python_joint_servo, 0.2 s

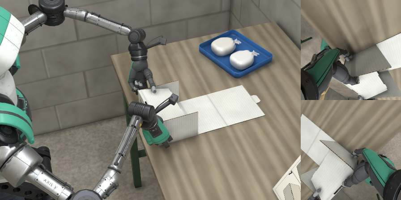R joints 56 42 -48 108 61 -81 135, 534 -71 78, 17 83 -53, 30 -56 -77, 91, tips 12 -8 124, 24 98 125, 6 99 125, -10 40 66, -21 39 60. L joints 101 44 -105 83 123 -65 130, 549 95 69, 5 -91 -41, 22 -39 89, 73, tips 15 0 125, 24 -91 126, 7 -87 126, -9 -40 64, -21 -40 57. Torso joints 231. Base. Camera 239 -1237 1253, 17 73 -66, 96 -27 -5
right.servo_j([0.973, 0.732, -0.832, 1.884, 1.072, -1.419, 2.356])
right.gripper.move(0.091)
right.move_thumb(0.012, -0.008, 0.124)
right.move_index(0.024, 0.098, 0.125)
right.move_middle(0.006, 0.099, 0.125)
right.move_ring(-0.010, 0.040, 0.066)
right.move_little(-0.021, 0.039, 0.060)
left.servo_j([1.766, 0.774, -1.833, 1.456, 2.141, -1.143, 2.261])
left.gripper.move(0.073)
left.move_thumb(0.015, 0.000, 0.125)
left.move_index(0.024, -0.091, 0.126)
left.move_middle(0.007, -0.087, 0.126)
left.move_ring(-0.009, -0.040, 0.064)
left.move_little(-0.021, -0.040, 0.057)
torso.move(0.231)
base.move(0.000, 0.000, 0.000)

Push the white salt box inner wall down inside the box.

right.servo_j([0.976, 0.719, -0.846, 1.867, 1.055, -1.419, 2.353])
right.gripper.move(0.077)
right.move_thumb(0.014, 0.014, 0.127)
right.move_index(0.024, 0.098, 0.126)
right.move_middle(0.007, 0.097, 0.126)
right.move_little(-0.022, 0.039, 0.059)
left.servo_j([1.760, 0.765, -1.831, 1.450, 2.140, -1.126, 2.266])
left.gripper.move(0.059)
left.move_thumb(0.016, -0.007, 0.125)
left.move_index(0.024, -0.090, 0.126)
left.move_middle(0.008, -0.085, 0.127)
